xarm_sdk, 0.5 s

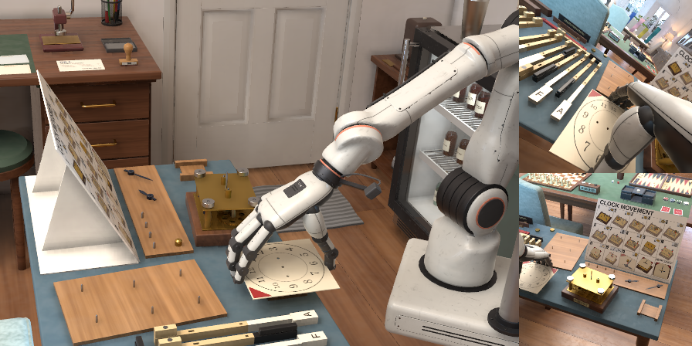R 377 321 43, -1 3 -100, 81 58 1, 136, tips 22 -27 168, 30 159 171, 6 158 174, -18 159 167, -39 146 147. Base. Camera 70 1614 913, 25 -86 -45, -95 -31 7
arm.set_servo_cartesian([377.2, 321.0, 43.3, 179.5, -2.0, 125.7])
arm.set_gripper_position(850)
arm.move_thumb(22.0, -27.1, 168.0)
arm.move_index(30.0, 159.3, 170.7)
arm.move_middle(5.7, 157.5, 174.0)
arm.move_ring(-17.7, 159.0, 167.4)
arm.move_little(-39.2, 145.5, 146.6)
base.move(0.0, 0.0, 0.0)

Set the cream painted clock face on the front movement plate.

arm.set_servo_cartesian([416.6, 289.1, 110.8, 179.4, -1.9, 124.7])
arm.move_thumb(20.0, -21.1, 170.0)
arm.move_index(30.0, 149.1, 174.4)
arm.move_middle(5.8, 149.5, 175.3)
arm.move_ring(-17.7, 156.8, 168.2)
arm.move_little(-39.9, 148.3, 144.7)
